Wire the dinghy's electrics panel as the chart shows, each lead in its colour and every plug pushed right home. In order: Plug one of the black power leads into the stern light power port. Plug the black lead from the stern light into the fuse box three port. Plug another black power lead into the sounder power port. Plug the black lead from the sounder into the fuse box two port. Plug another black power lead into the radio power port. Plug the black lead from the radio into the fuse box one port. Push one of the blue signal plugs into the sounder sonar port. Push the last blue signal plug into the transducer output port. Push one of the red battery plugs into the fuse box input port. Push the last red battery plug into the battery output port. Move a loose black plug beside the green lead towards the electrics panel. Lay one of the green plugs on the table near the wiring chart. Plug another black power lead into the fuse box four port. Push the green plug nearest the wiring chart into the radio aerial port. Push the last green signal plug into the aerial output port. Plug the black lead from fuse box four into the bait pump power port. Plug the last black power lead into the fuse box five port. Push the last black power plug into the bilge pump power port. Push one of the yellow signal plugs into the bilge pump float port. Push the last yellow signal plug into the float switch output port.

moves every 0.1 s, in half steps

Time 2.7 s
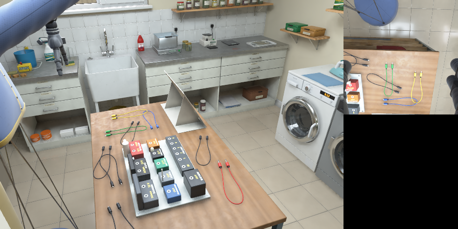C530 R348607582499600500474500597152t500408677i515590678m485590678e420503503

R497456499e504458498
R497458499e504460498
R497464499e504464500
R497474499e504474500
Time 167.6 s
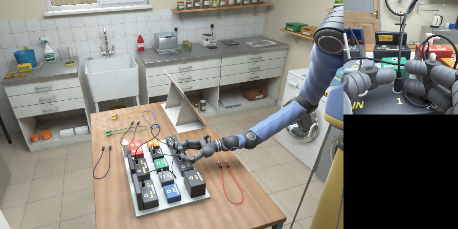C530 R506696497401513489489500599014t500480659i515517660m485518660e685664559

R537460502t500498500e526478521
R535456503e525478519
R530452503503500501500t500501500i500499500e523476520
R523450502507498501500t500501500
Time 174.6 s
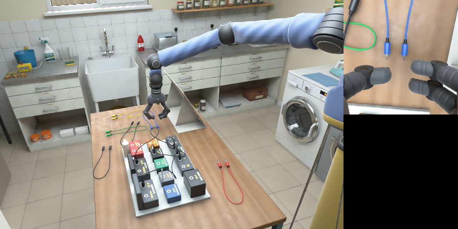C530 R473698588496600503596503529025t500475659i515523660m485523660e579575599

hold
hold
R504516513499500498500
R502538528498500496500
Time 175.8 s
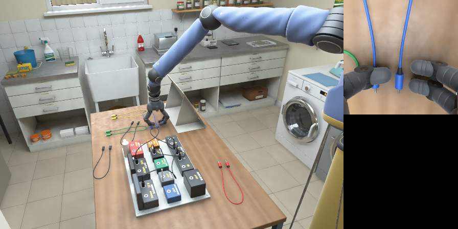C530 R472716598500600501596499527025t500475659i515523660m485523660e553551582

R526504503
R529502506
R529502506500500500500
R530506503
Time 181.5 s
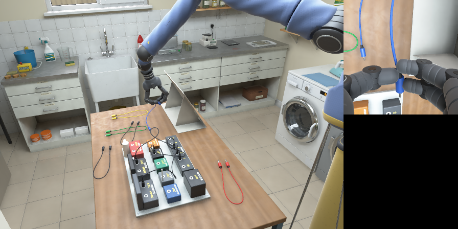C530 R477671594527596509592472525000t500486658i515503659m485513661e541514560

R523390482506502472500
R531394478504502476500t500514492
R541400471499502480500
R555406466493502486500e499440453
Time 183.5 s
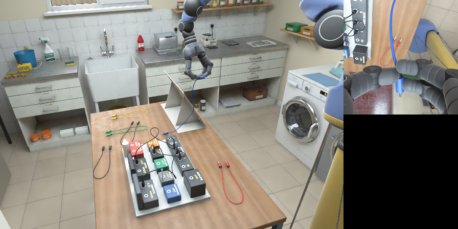C530 R537617542525590464588494547000t500486658i515503659m485513661e600459574

R572492416470482517500
R568494411470480517500
R559496407471478514500
R551498399471476510500
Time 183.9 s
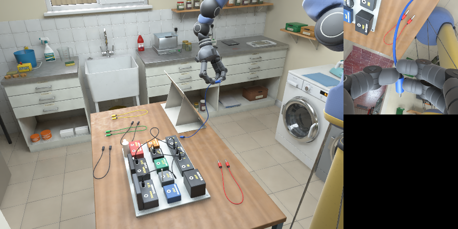C530 R551616522522583450579515560000t500486659i515503659m485513661e614461583

R542500395472474507500
R534502392473472504500
R527502391472472502500
R524504390471472501500
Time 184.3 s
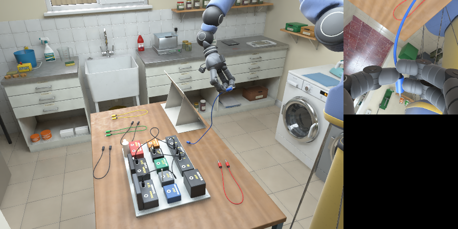C530 R558617498531573439564531570000t500486659i515503659m485513661e608470588

R521508389472472502500
R514510393473474504500
R508510407476478505500
R505510424480484505500
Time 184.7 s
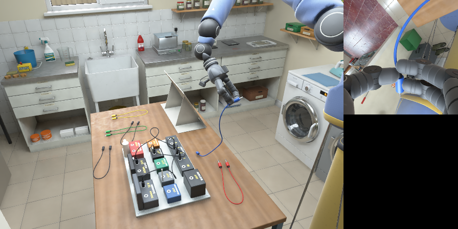C530 R560619476542562434549545574000t500486659i515502659m485513661e593486592

R504504454488492503500
hold
hold
Rt500510494i500493496m500490495
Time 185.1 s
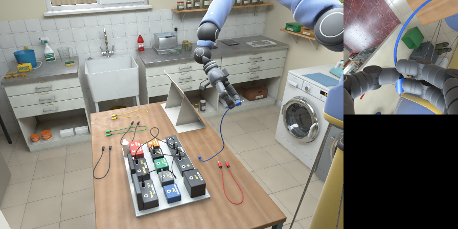C530 R560620472542561433547548574000t500486659i515502659m485513661e589491593

Rt500507497i500496498m500492497
R502500499t500507496
R503504501
R502504504i500495497
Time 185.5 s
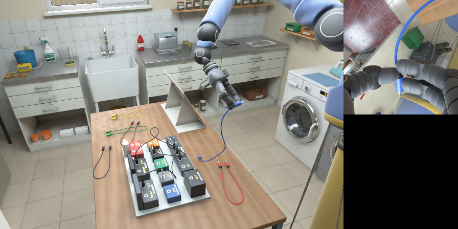C530 R560620472542561433548548573000t500485659i515503660m485513661e589492592

R503500501
hold
hold
hold
R513496480491496495500
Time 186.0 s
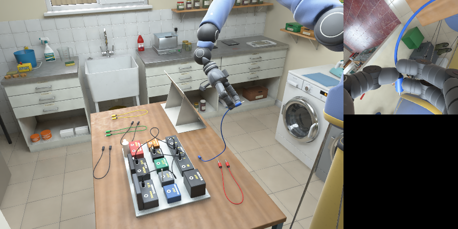C530 R560621472542561433547548573000t500485659i515503660m485513661e588492592

R521494456483494488500
R518500433477494485500
R511506419472494485500
R486518418477500494500t500508495m500492496
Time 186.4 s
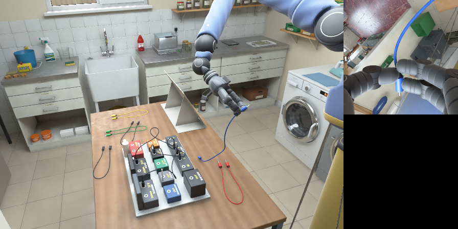C530 R563621458551544426549555567000t500485660i515503660m485513661e579509594

R461530430486508503500t500510494i500493496m500490495
R442538446494514510500t500511493i500492495
R431540463501518515500t500512492i500491495m500488494
R424544473505522520500t500514491i500490494m500487493
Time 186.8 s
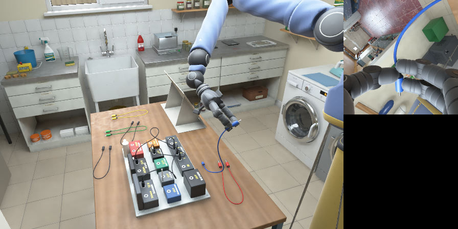C530 R550629446543542420551562560000t500485659i515502660m485512661e570526593

R421546479508522521500t500515490i500490493m500486492
R419546480513522522500
R415546481517522525500
R419546484521522525500
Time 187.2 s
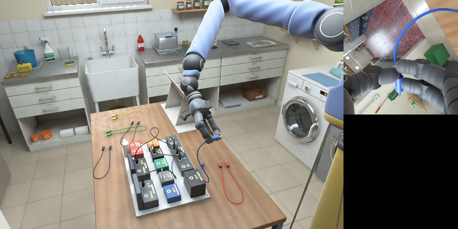C530 R531640441523553419550565557000t500486659i515502660m485512661e565535591

R420546486528522524500
R420548488534520528500
R420548488539520530500
R421546490543522533500
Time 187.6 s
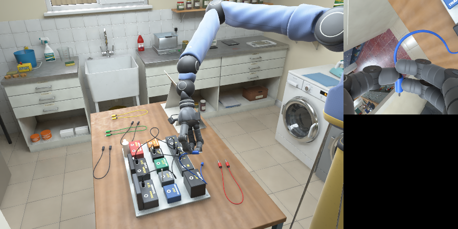C530 R512652438501573431547560565000t500486659i515502660m485512661e559549588

R424546490545520533500
R429542492544518536500
R437540493543518541500
R445536496543516546500e459596429
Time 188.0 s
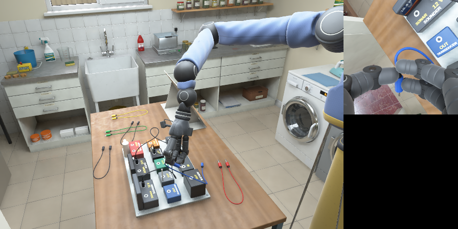C530 R495663437472586458542550576000t500486659i515502659m485512661e550573576

R452532497541512547500
R456528497539508548500
R460528500538508550500
R463526502538506550500
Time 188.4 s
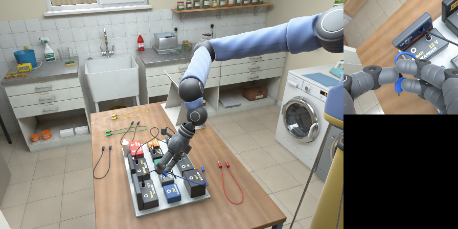C530 R484670437442580484531540586000t500486659i515502659m485512660e543591561

R470524502537506549500
R477518502529504541500
R485512501522504531500
R488508503519504526500
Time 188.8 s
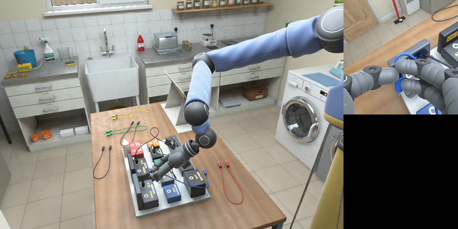C530 R477675438422562501524529593000t500486659i515502659m485512660e541603551

R491508500519504526500
R490508503519504524500
R492506502517502521500
R489504501516502519500t500513492i500492495m500489494e458466447
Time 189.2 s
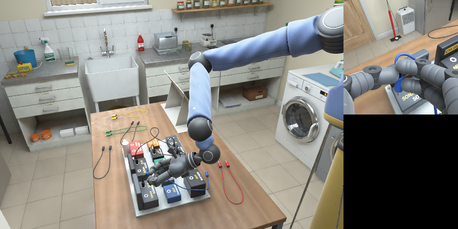C530 R474678438412547510521520596000t500486659i515502659m485512660e534598544

R488506499517502521500t500510494i500494497m500491496e466486439
R484514499522504527500t500511493i500493496m500490495e470500430
R478520500527506533500t500513493i500492495m500489495e473516417
R481528498527506532500t500514492i500490494m500488494e482530418
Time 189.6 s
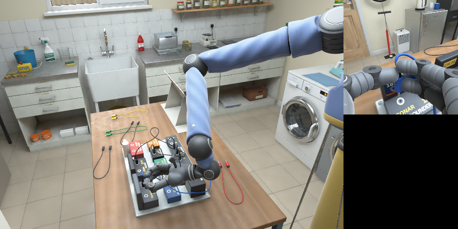C530 R469681439405527518521508597000t500486660i515502660m485512661e528598529

R487534497521506525500t500515490i500489493m500487493e490534429
R496538500512504516500t500514491i500490494m500488494
R501534502t500515490i500489493m500487493
R503518501501500502500t500514491i500490494m500488494
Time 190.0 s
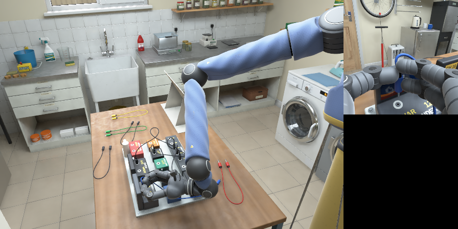C530 R467689438403512523523501597000t500486660i515502660m485512661e526603518

Rt500512492i500492494m500489494
R500500500502502499500t500513491i500491494m500488494
Rt500515490i500490493m500487493
Ri500489493
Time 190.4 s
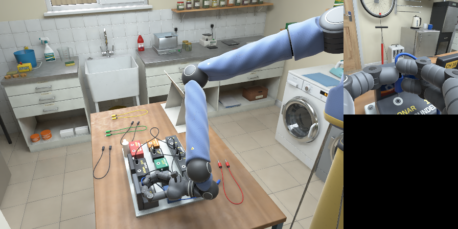C530 R467690438403512523523500597000t500486660i515502660m485511661e526604517

hold
R500498500
R504504500499502503500
R507512501496502506500
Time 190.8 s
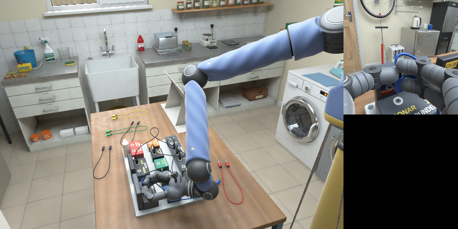C530 R467690439403511523523501597000t500486660i515502660m485511660e526605517

R505512502t500514491i500490494m500488494
R501508502t500511493i500493495m500491495
R501504502t500508495i500495497m500493497
R503504501
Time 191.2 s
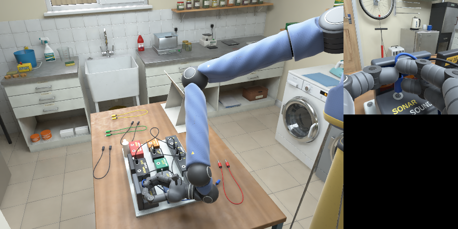C530 R467693439403509523524502597000t500485660i515502660m485511660e526606515

R503508501499500498500t500510494i500494496m500492496
R503510501500500496500t500511493i500493495m500491496
R503512501t500513492i500492495m500489495
R503512501t500514491i500491494m500488494
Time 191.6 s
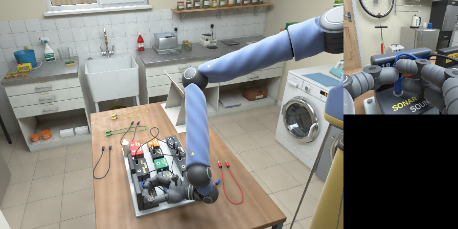C530 R467695439403511523523503597000t500485660i515502660m485511661e526606514

R503514501501500497500t500515490i500490493m500487493
R503516501500500496500t500516489
Ri500490493
R503510501
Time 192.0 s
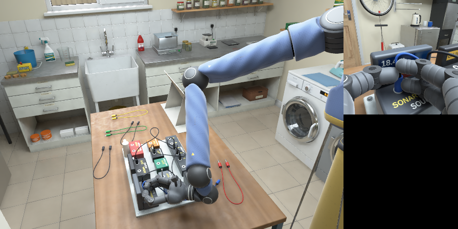C530 R467696439403512523523503597000t500486660i515502660m485511661e526606513

hold
hold
hold
R504510500501500502500
R504512500502500504500
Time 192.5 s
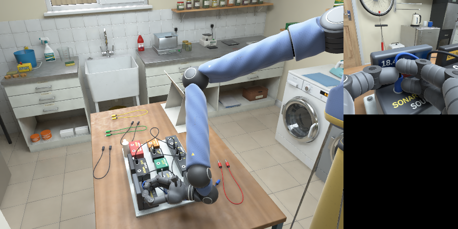C530 R467696439403512523523503597000t500486660i515502660m485511661e526606513

R506512499503500505500
R507512501503500505500
hold
hold
